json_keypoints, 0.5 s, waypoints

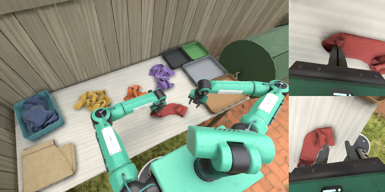R 395 -331 139, 0 0 -100, -84 -54 0, 44. L 496 -101 51, 0 0 -100, -3 -100 0, 3. Base. Camera 87 221 1067, 47 -25 -85, -44 -90 2
{"right": {"points": [395.0, -330.6, 259.0, 422.0, -313.6, 139.0, 368.1, -348.1, 139.0]}, "left": {"points": [496.8, -100.5, 170.7, 496.0, -111.8, 50.7, 496.8, -89.2, 50.7]}, "base": [0.0, 0.0, 0.000]}

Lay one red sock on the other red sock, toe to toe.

{"right": {"points": [395.1, -330.8, 258.7, 422.0, -313.8, 138.7, 368.2, -348.3, 138.8]}, "left": {"points": [495.2, -144.4, 184.8, 494.2, -155.2, 64.8, 494.9, -133.7, 64.8]}}
